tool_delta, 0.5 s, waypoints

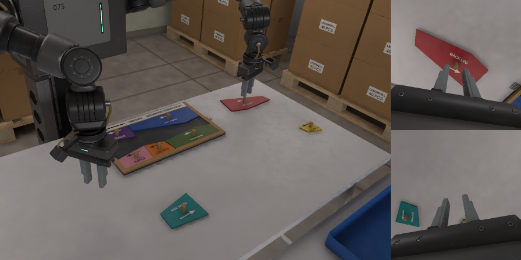R -192 592 627, 0 100 0, -95 0 31, 28. L 247 637 1209, 1 100 0, -63 0 -78, 28. Base. Camera 691, 4 57 82, 100 -8 0

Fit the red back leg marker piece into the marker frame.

R500500500 L499499530500500499500 B500500500
